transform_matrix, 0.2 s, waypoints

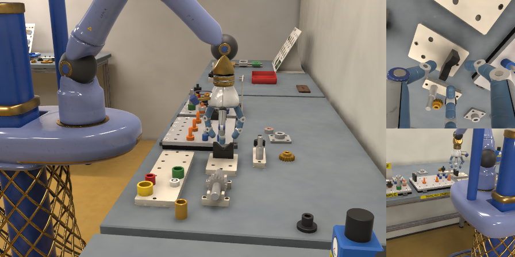R 502 -45 67, 0 0 -100, 0 100 0, 56, tips 0 -36 147, 31 18 146, -31 18 147. Base. Camera 578 -1182 446, -14 94 -30, 99 14 -1
matrix: -1.000 0.000 0.003 0.502 0.000 1.000 -0.002 -0.045 -0.003 -0.002 -1.000 0.067; gripper: 0.056; thumb: 0.000 -0.036 0.147; index: 0.031 0.018 0.146; middle: -0.031 0.018 0.147
base: 0.000 0.000 0.000

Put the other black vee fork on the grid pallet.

matrix: -1.000 0.000 0.004 0.502 0.000 1.000 -0.002 -0.046 -0.004 -0.002 -1.000 0.062
